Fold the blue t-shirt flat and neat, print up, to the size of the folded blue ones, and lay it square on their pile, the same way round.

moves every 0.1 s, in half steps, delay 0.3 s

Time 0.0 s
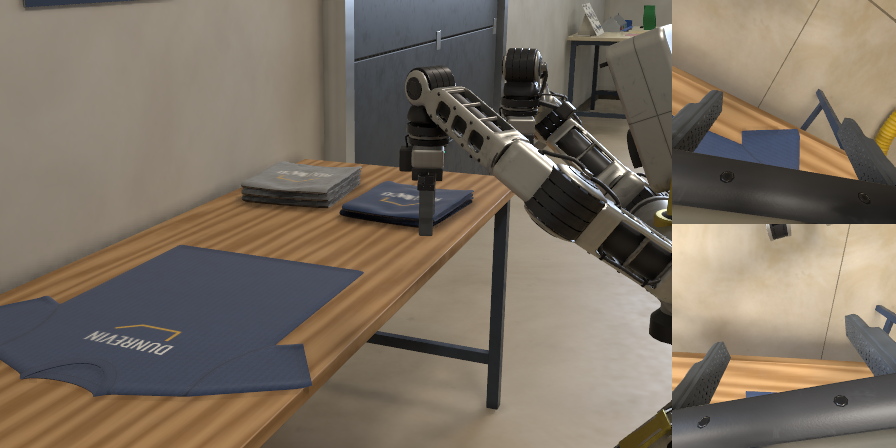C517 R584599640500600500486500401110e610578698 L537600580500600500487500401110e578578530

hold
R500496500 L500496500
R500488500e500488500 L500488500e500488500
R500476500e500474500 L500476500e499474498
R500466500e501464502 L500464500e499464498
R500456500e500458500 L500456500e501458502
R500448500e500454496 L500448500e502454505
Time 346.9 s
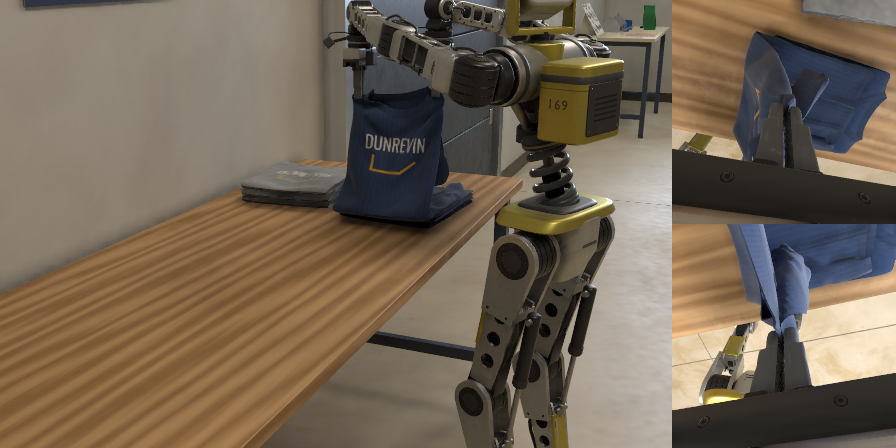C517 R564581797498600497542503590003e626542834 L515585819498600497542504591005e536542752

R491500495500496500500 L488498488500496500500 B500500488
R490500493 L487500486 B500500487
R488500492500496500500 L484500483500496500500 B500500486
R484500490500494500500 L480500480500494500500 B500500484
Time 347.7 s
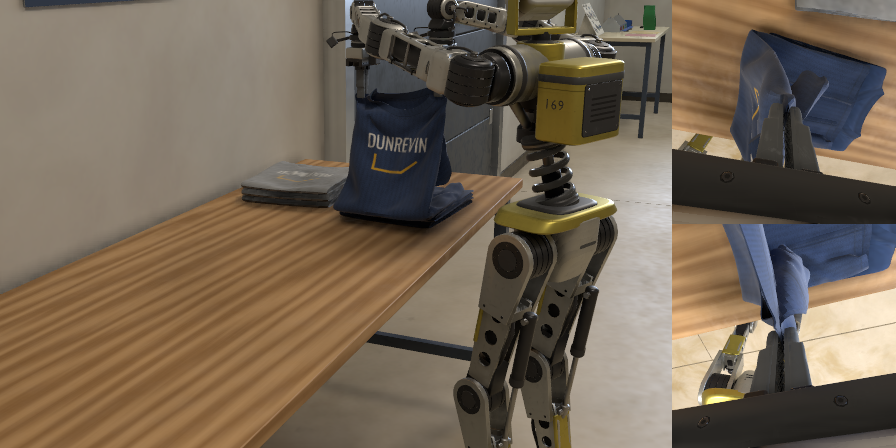C517 R566581798498600497544503590003e630542832 L518585821498600497544503590005e529541752

R478500486500492500500 L473500475498492501500 B500500479
R478498486500492500500 L472500473500492500500 B500500478
R477498484500492500500 L471498469500492500500 B500500477
R476500485500492500500 L468498468500492500500 B500500476
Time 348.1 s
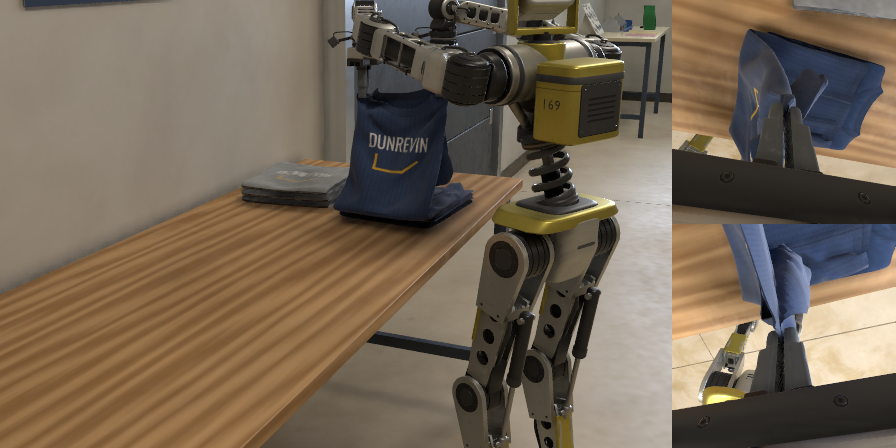C517 R567581798498600497545504589003e632541830 L519585822498600497545503589005e524541752

R476500485500492500500 L468500468500492500500 B500500476
R475500483500490500500 L468500468500490500500 B500500476
R474500481500490500500 L466500467498490501500 B500500476
R474500481500490500500 L465500465497490499500 B500500475
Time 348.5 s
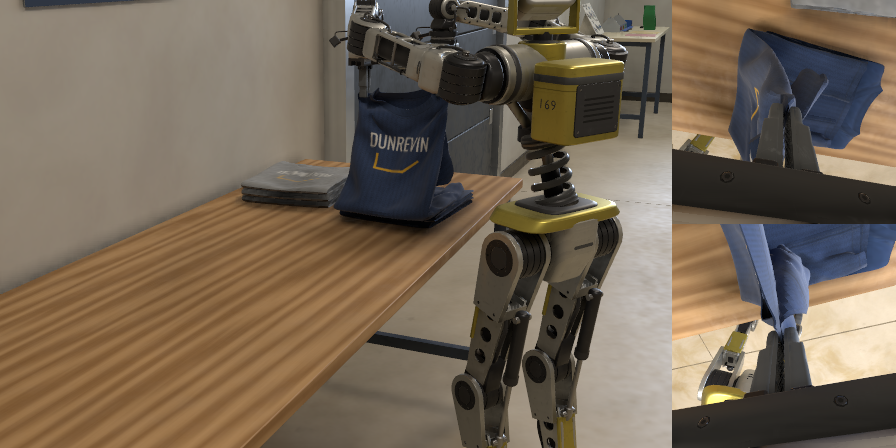C517 R567581799498600497546503589003e634541827 L519584822498600497546503589005e518540753

R475500483500490500500 L465500465500490500500 B500500475
R473500484500490500500 L466498467500490500500 B500500476
R472500482500492500500 L465498465500490500500 B500500476
R472500482500492500500 L465500465500490500500 B500500476
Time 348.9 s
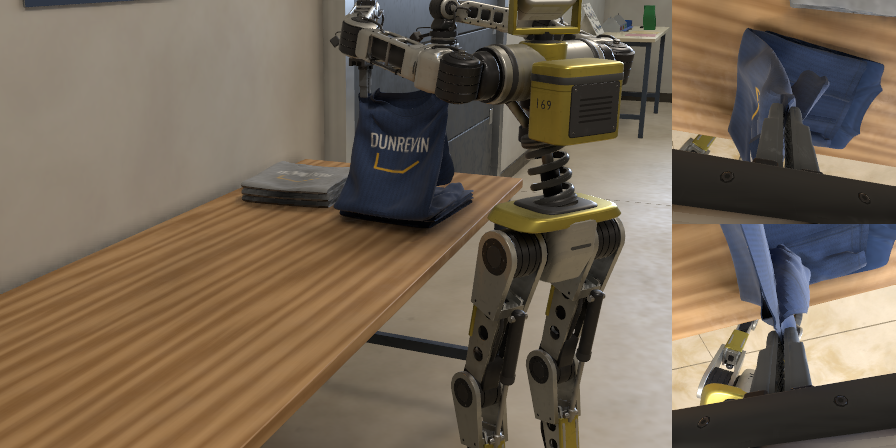C517 R568581799498600497546503589003e636541823 L520585823498600497546504589005e513540754

R475500483500490500500 L466500467498490501500 B500500477
R475500483500490500500 L466500467498492501500 B500500478
R475498483500492500500 L467500466500492500500 B500500478
R475498483500492500500 L468500468500490500500 B500500479
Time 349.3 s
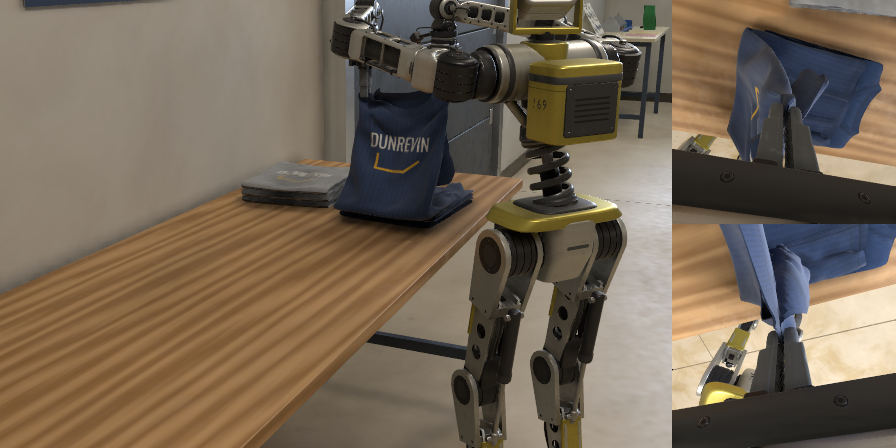C517 R568581799499600497546503589003e637540820 L520585823499600497546503589005e509541754

R476500485500492500500 L469500470498490501500 B500500480
R478500486498492501500 L469500470498492501500 B500500481
R478500486498492501500 L472500471500492500500 B500500482
R478500486500492500500 L472500473500492500500 B500500484
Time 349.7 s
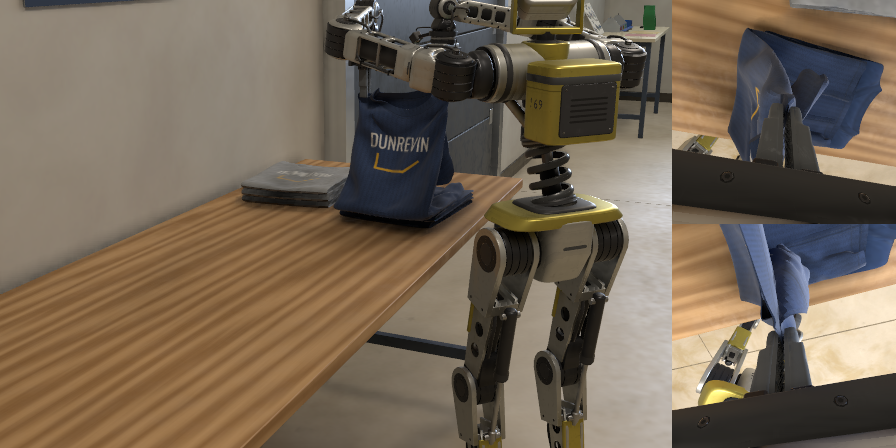C517 R567581799499600497546503589003e637540816 L519585822498600497545503589005e505541754

R481500487500492500500 L473500475500494500500 B500500485
R483500488500494500500 L477500478498494501500 B500500486
R483500488500494500500 L479500479498494501500 B500500488
R484500490500494500500 L480500480500494500500 B500500490
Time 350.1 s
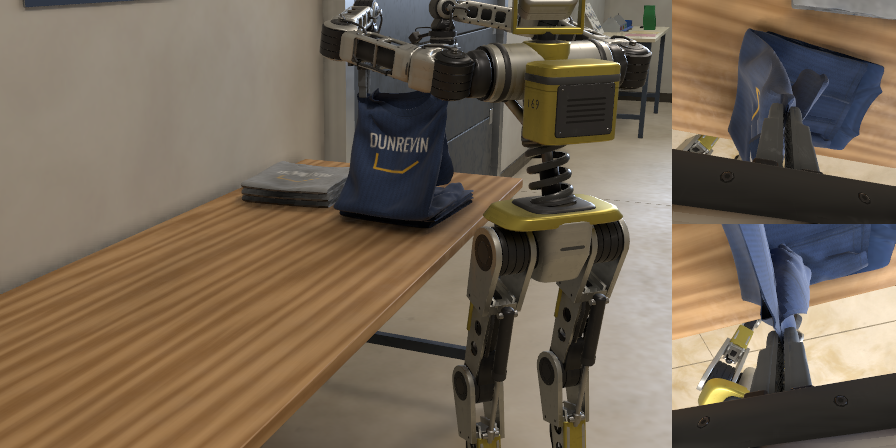C517 R567581799499600497545504589003e638540812 L519585822498600497545503589005e502542754

R485500491500496500500 L481500482500494500500 B500500491
R488500492500496500500 L484498485 B500500492
R490500493500496500500 L488498488500498500500 B500500494
R493500494500496500500 L489500490500496500500 B500500496
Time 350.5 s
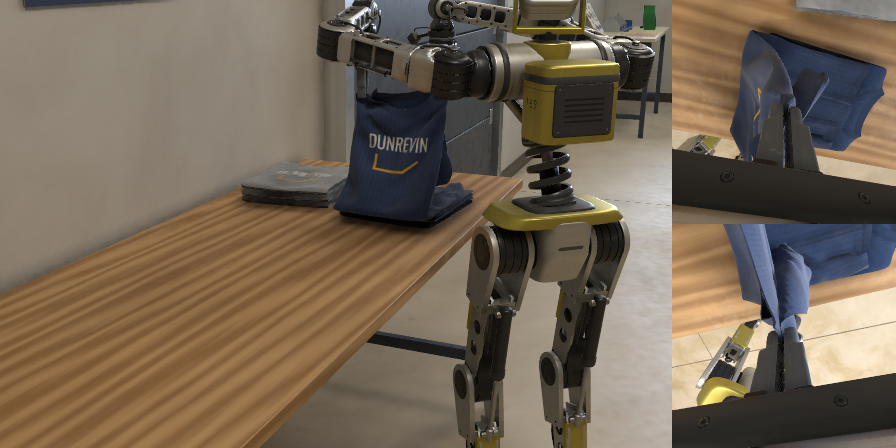C517 R566581798499600497544504590003e637540810 L518585821498600497544504590005e500542754

R493498494 L490500492
R493498494500498500500 L491500491 B501500499
R495500489 L493500484500498500500e492492482 B503500497
R496500482500498500500 L495500478500496500500e489496481 B506500493
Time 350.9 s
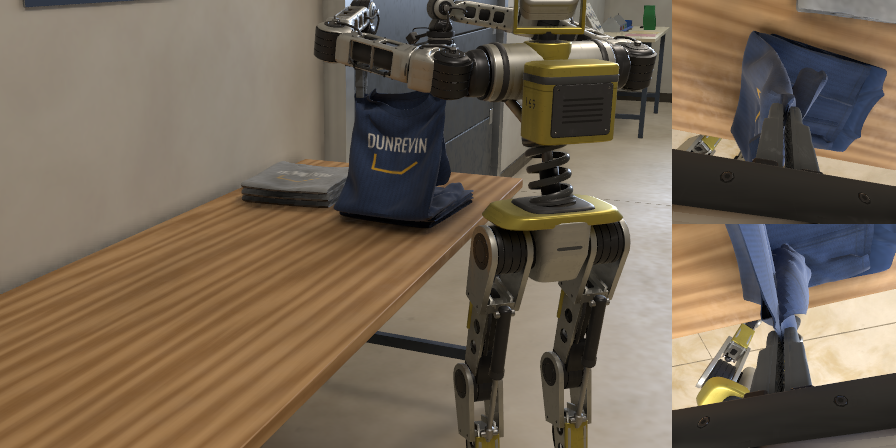C517 R565581798499600497543503590003e637540808 L517585820498600497543503590005e499543753

R498500477500496500500 L497500475e488500479 B509500489
R499500474 L495500469498498501500 B511500486
R498500470498496501500 L493500464498496501500 B513500485
R494500468 L491500460 B513500484
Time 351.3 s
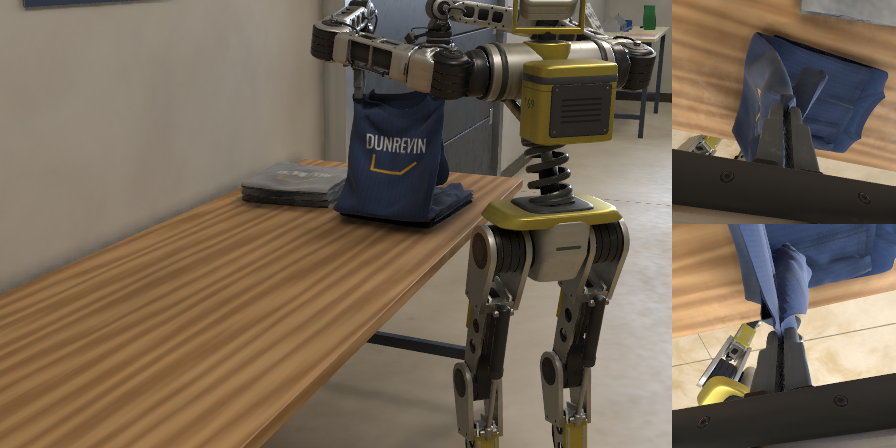C517 R565581797499600497543503590003e636539809 L516584819499600497543503590005e497542752

R492500467500496500500 L488500459500496500500 B513500485
R492500468500494500500 L487500462500494500500 B511500487
R490500474500494500500 L487500466500494500500 B509500490
R492500482500496500500 L488498473498496501500 B506499493
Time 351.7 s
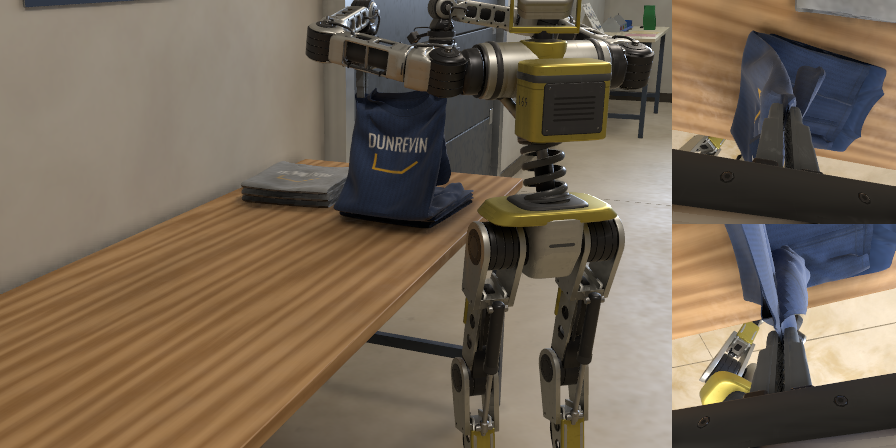C517 R566581798498600497545504589003e637539812 L518585821498600497545504589005e494543756

R492498488500496500500 L489498481498496501500
R494500492 L491500489500496500500
R493500494500498500500 L491500489
R494500496 L492500493
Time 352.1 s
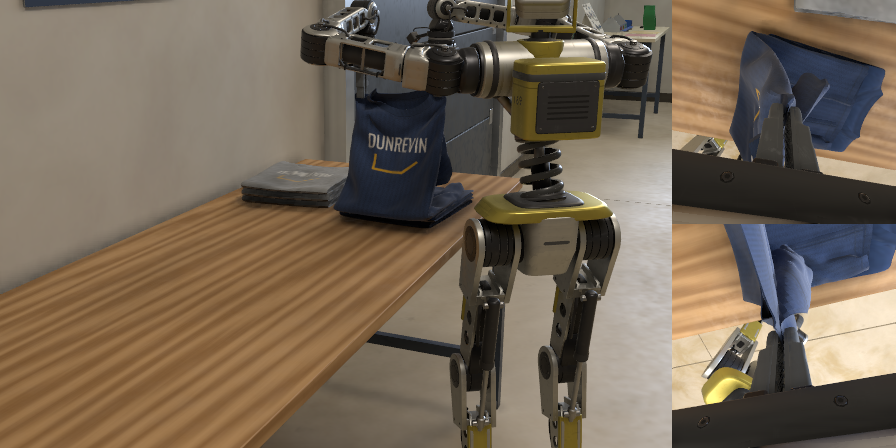C517 R566581798498600497544503590003e637539814 L517585821498600497544504590005e491544757

hold
hold
hold
hold
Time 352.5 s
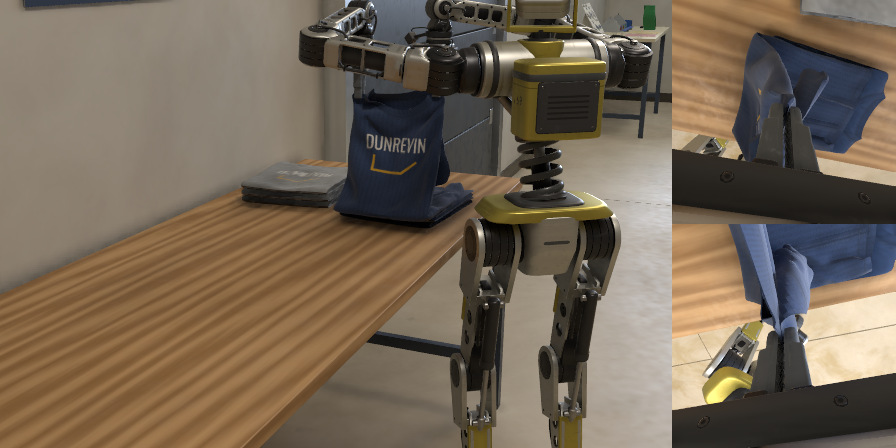C517 R564581797498600497542503591003e635539813 L516585819498600497543503590005e490545755

hold
hold
hold
hold
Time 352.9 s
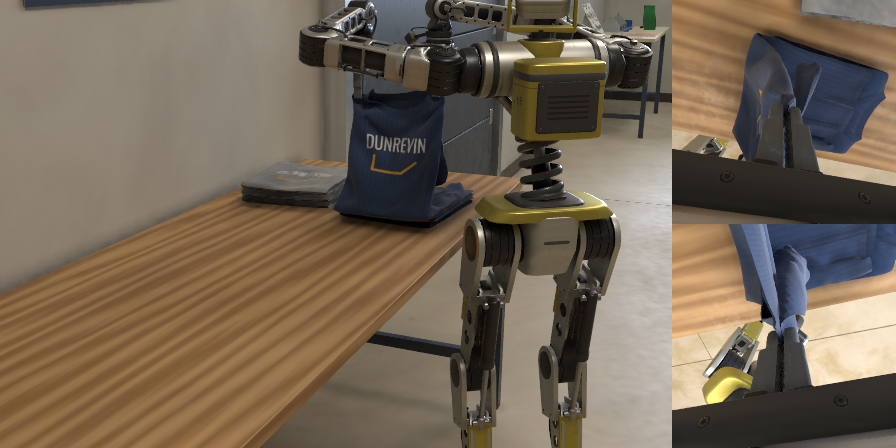C517 R564581797498600497542503590003e635539813 L516585819498600497543503590005e490545755

hold
hold
hold
hold
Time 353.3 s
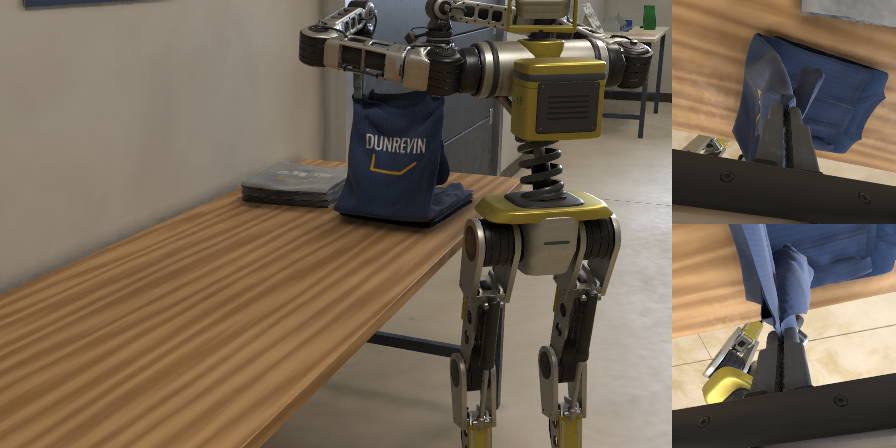C517 R564581797498600497542503590003e635539813 L516585819498600497543503590005e490545755

hold
hold
hold
R503506507 L502506505
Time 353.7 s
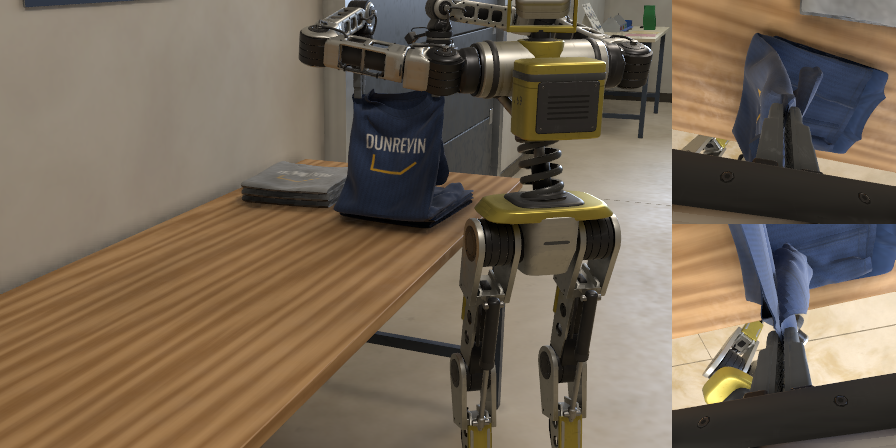C517 R564581797498600497542504590003e635539813 L516585819498600497543503590005e490545755

R506512513498500501500 L506512513498500501500
R508516518 L508516518
R510518522498500501500 L511518519498500501500
R512522523 L512520521496500502500
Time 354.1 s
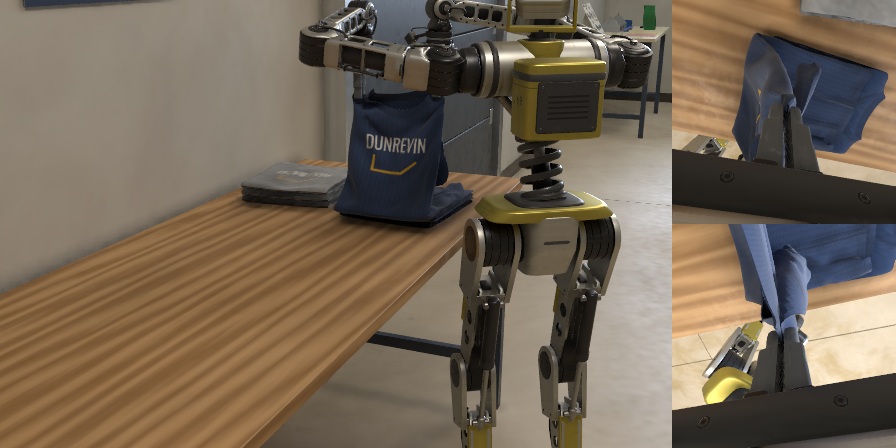C517 R565581797498600497542503591003e635539813 L516585819498600497543503590005e490545755

R513524525496500502500 L511522524
R515526528 L512524527
R513528529496500502500 L512526527496498502500
R514530531496500502500 L515528528
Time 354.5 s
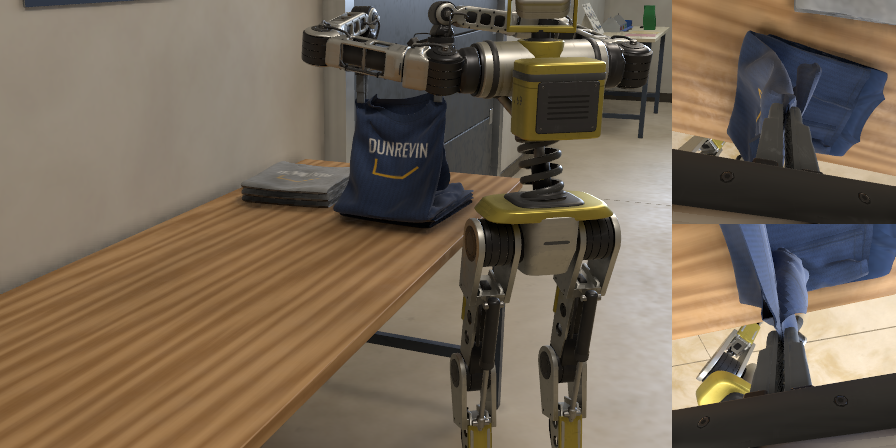C517 R567586802497600496542505590003e639542816 L518589823498600495543505590005e492545760

R517534534496500502500 L516532530497500503500
R517536534496500502500 L515534533497500503500
R517536534496500502500 L516534535496500502500
R516538536496500502500 L518536536496500502500
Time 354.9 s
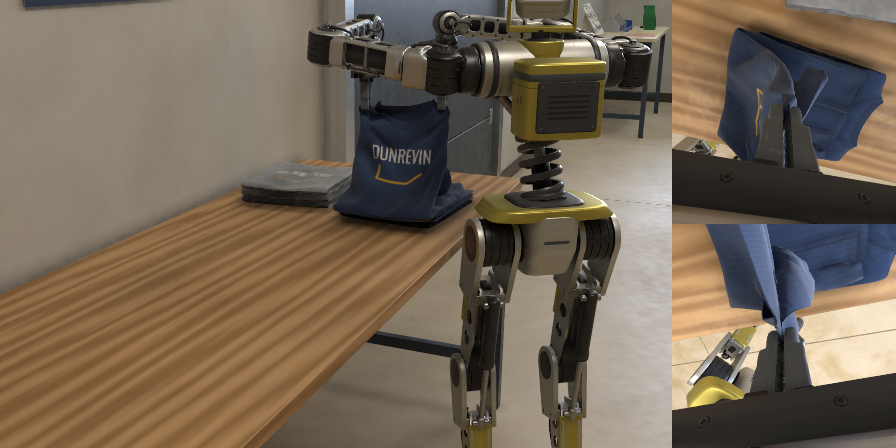C517 R570592808496600493542508590003e643546819 L521595829497600493542508590004e495546767

R519540537496500502500 L518538536496500502500
R519542537496500502500 L518538536496500502500
R519542537 L518540536
R519544537498500501500 L518542536499500503500
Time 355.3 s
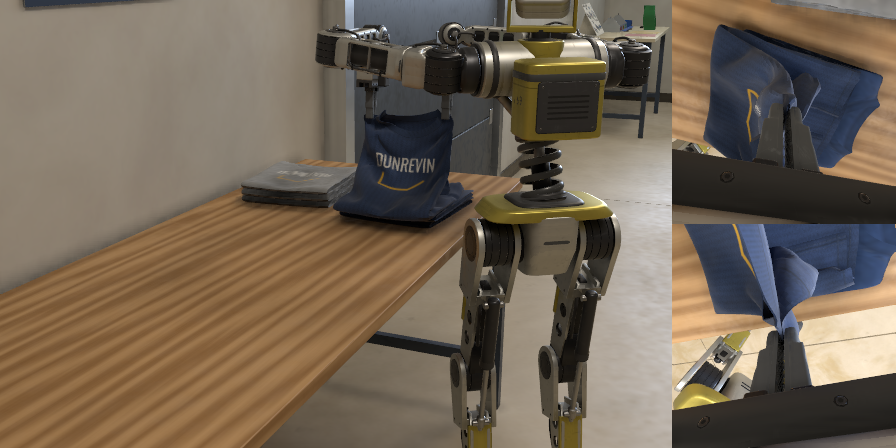C517 R573600816495599490542511590003e648551821 L524602837495599490542511590004e500548775

R519544537 L518542536
R519544537498500501500 L518542536498500501500
R518544536 L518542536498500501500
R517544534498500501500 L517542534
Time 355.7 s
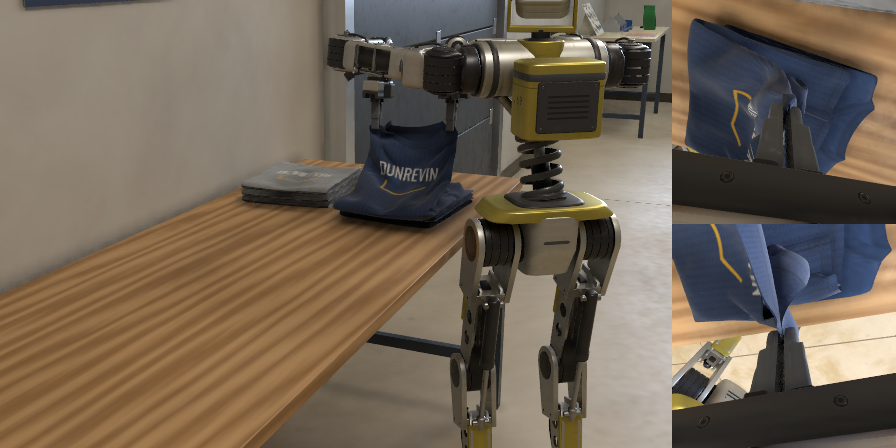C517 R577608823494599489542513590003e653557822 L528610844495599488542513590004e507552784

R517544532498500501500 L517542532499500503500
R518544531 L516540530
R516542530 L515540528500500500500
R514540527502500499500 L512540527
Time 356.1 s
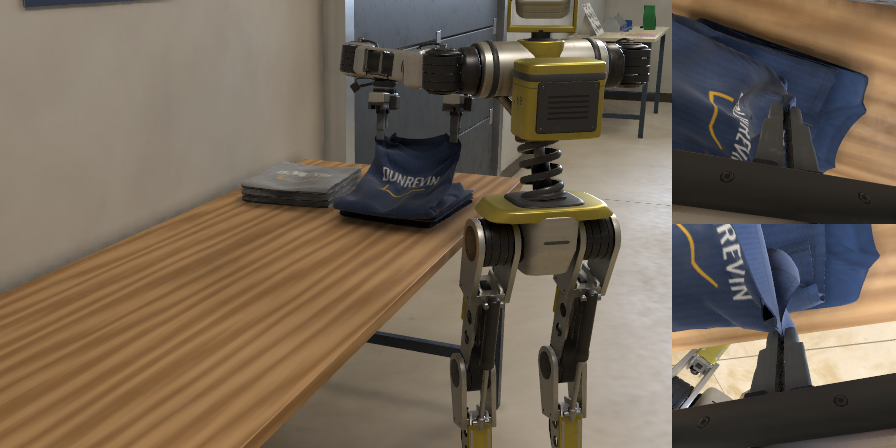C517 R581618831494599487542514590003e655562823 L532619851494599487542515590004e515557791

R513540525 L514538527504500498500
R512540523502500499500 L513536525
R510536522504500498500 L511534524
R509534520 L511534519502500499500
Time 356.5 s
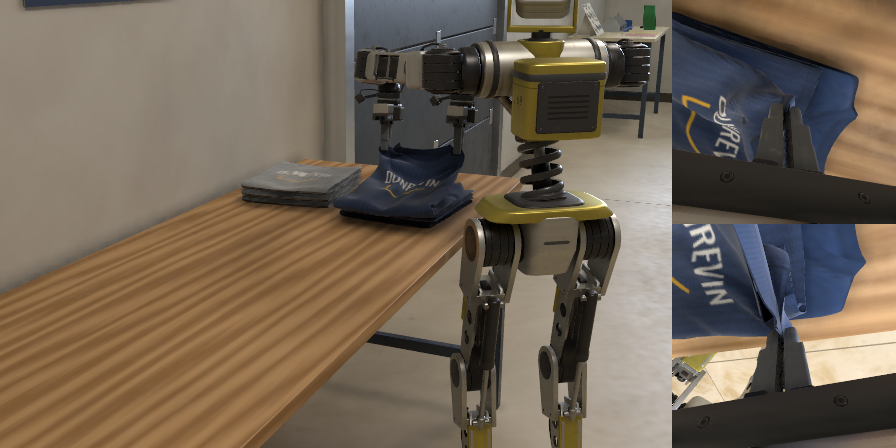C517 R585628838494599487542515590003e657567822 L535629859494599486542515590005e525562797

R510532517502500499500 L510530517504500498500
R509528516502500499500 L507526516
R507526515 L507524515503500501500
R506522513502500499500 L508524512
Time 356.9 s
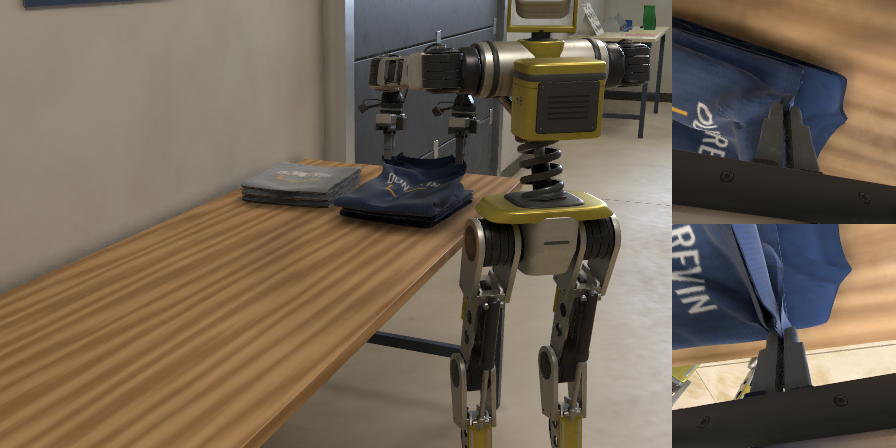C517 R587636843495599489542512590003e656570822 L538637863495599488542513590005e533567800

R506518508 L505518511
R504510505502500499500 L503510507502500499500
hold
hold
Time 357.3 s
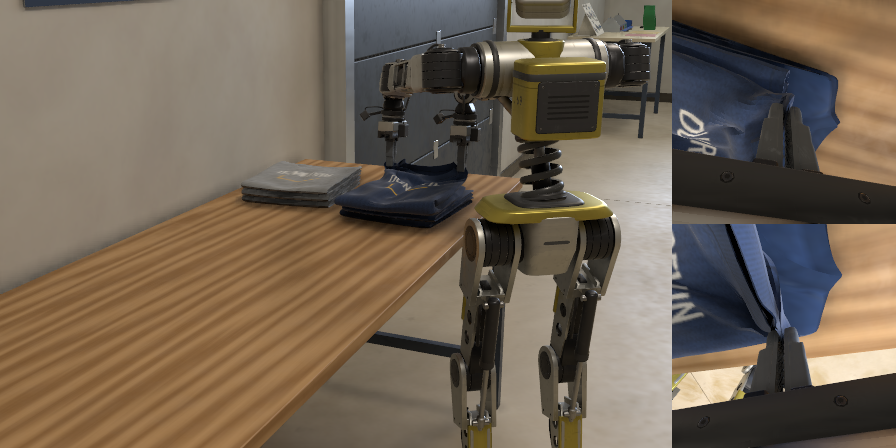C517 R589642846495599490542511590003e655573821 L540642867495599490542511590005e541571802

R500500500
hold
hold
R500510500504500498500 L498508501502498499500
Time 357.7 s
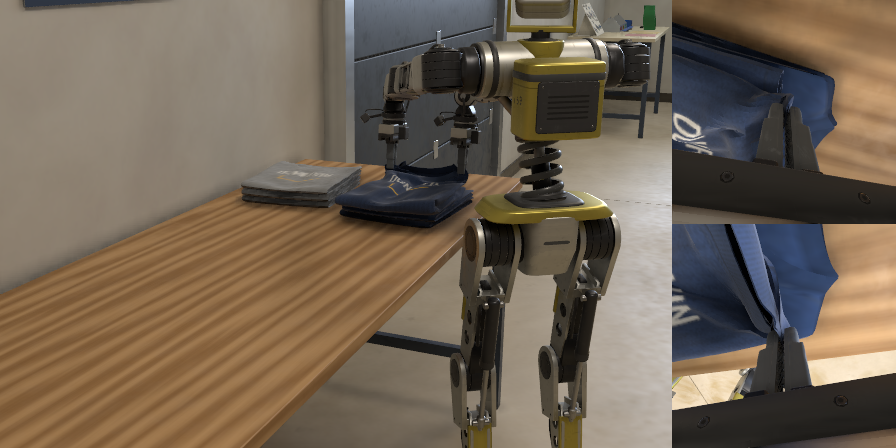C517 R589643847495599491542510590003e655573821 L540644868495599491542510590005e545572802

R503518501506500495500 L495514504505498498500
R504522500508498494500 L494518507507500497500
R503520501509500496500 L494520507509500496500
R503516501507500497500 L498518505509500496500
R502512504507500497515 L498514505509500496514
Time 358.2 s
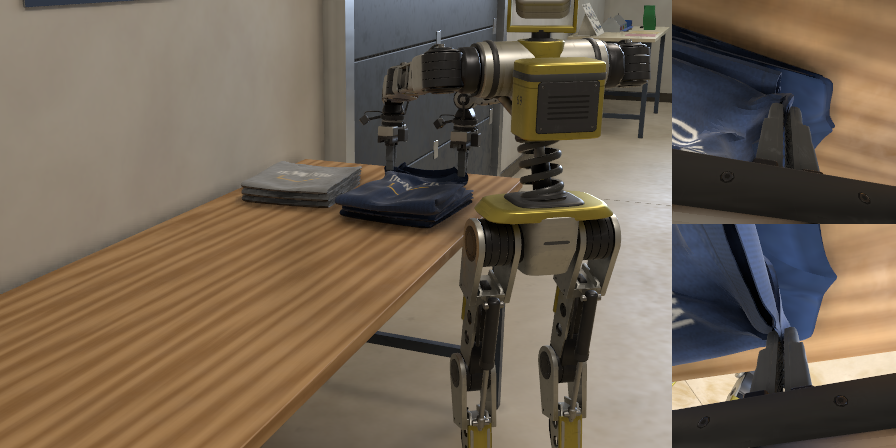C517 R590646847497600494542507590003e655574821 L539645868497600493542507591005e543573802

R502508505507500497508 L501508506507500497508
R503504507505500498506 L501504508505500498514
R505500511507500497500 L505500511505500498500
R507498515509500496508 L507498515507500497504
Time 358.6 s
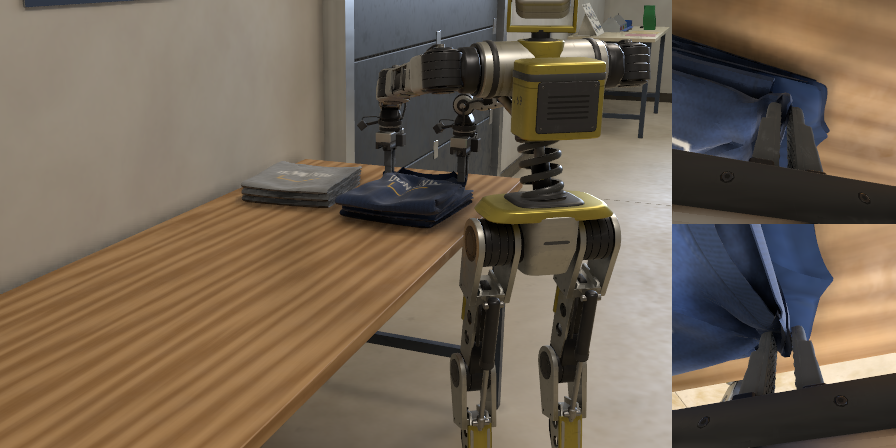C517 R590649847500600500542500591017e654575820 L539649869500600500542500591018e538574800

R507498516509500496500 L508498518511500495500
R509500520511500495500 L510500522513500494500
R511502526515500493500 L511502526514500492500
R513502529516500493500 L515502528516500491500
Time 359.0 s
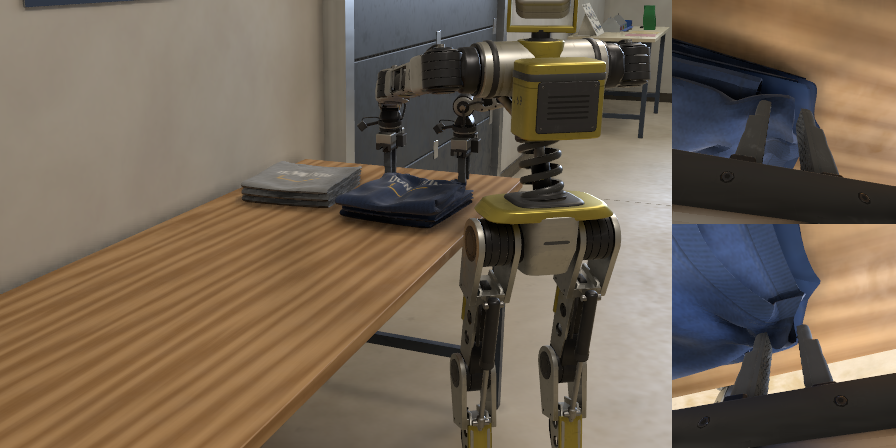C517 R591649850502600505542494590025e654574820 L540649872502600505542495591026e537574800

R514502531516500491500 L513502529516500493500
R514500531516500491500 L514502531516500493500
R514498531516500493500 L515502533515500493500
R516498530515500493500 L514498531515500493500
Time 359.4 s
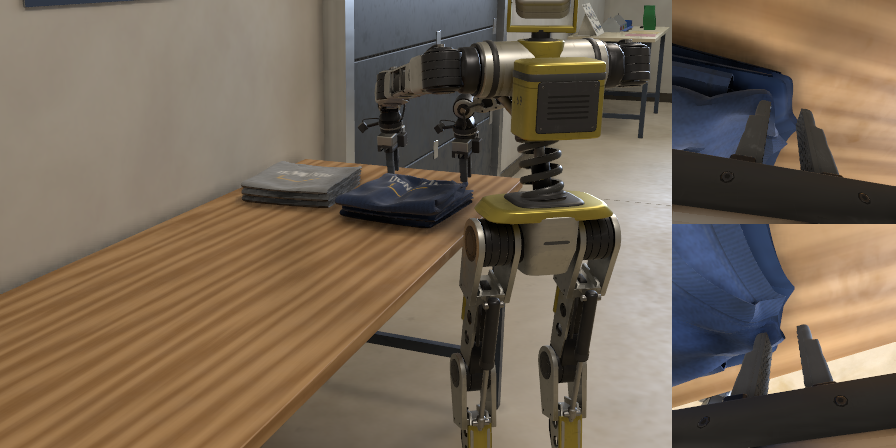C517 R594649855507599514542484589025e654573821 L542649877507599514541484590026e537575800

R512492527513500494500 L515490528513500494500
R511482524511500495505 L511482526513500494504
R507470515507500497500 L508470518
R505462506504500498522 L502460510503500501520
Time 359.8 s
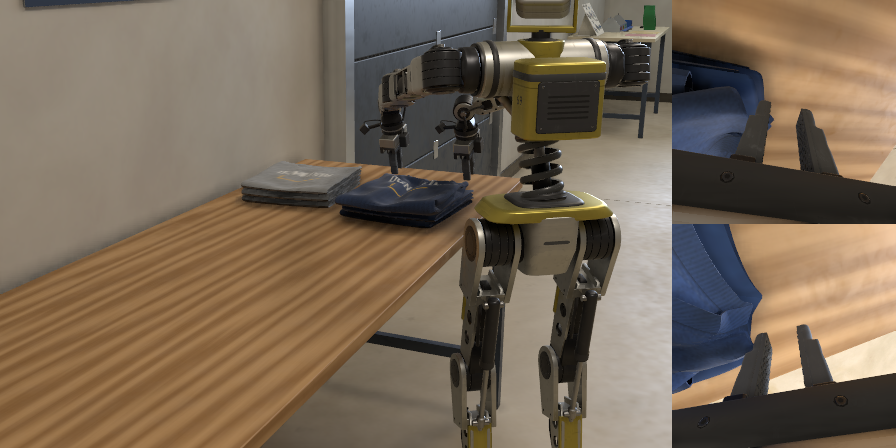C517 R597649862513596527540470587025e652572821 L546649884513596526540471587026e540577800

R501462502498500501500 L500458500499500503500
R502470499496500502500 L497462493496500502500
R501470497496500502500 L495460489494500501500
R500468496495500502500 L495456485493500503500
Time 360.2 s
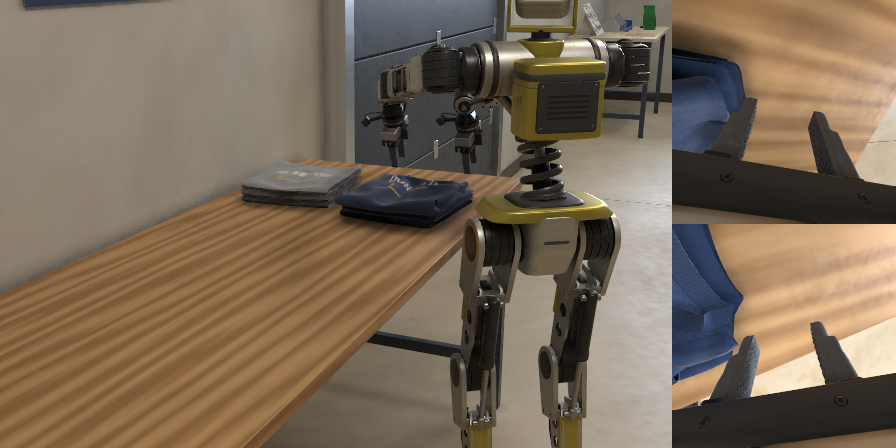C517 R598643865515594531540465585050e653569821 L547643888514594531540466585050e539574801

R500462496493500503500 L494452481493500503500
R501458493493500503520 L492450477491500504520
R499454492493500503500 L490450474489500505500
R500454491493500503500 L489450470489500505500
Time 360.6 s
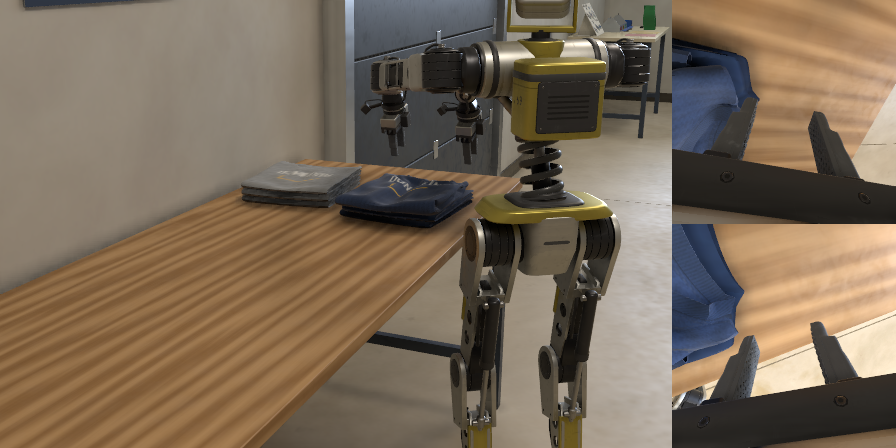C517 R599635864513595528540470586050e656565822 L546633885512596527540471587050e533569800

R500452491491500504500 L486450465487500506500
R500452491491500504500 L486452458487500506500
R500452489491500504500 L484454455486500504500
R499454487491500504500 L482458451486500504500
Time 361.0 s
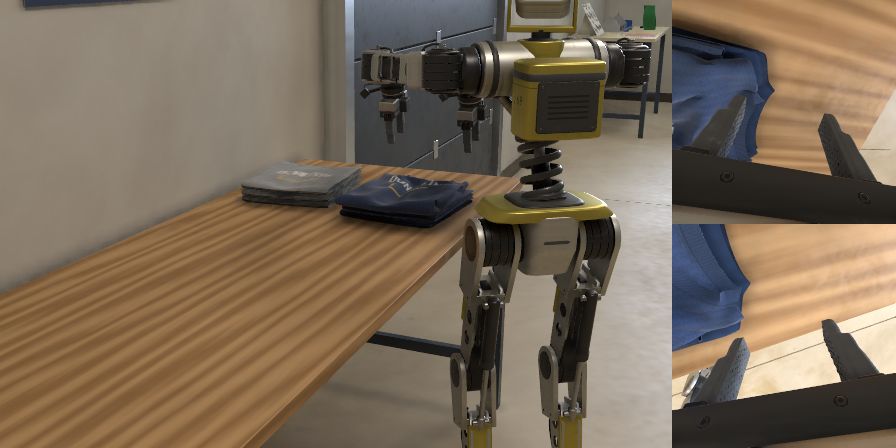C517 R599627863511597523541475588070e658560823 L544623880509597520541478589070e527562798

R499456487491500504500 L482462451487500506500e472466482
R499460487491500504500 L482466451487500506500e474468481
R500462485490500502500 L483470453489500505500e473476479
R499466487493500503500 L484474455491500504500e473482479
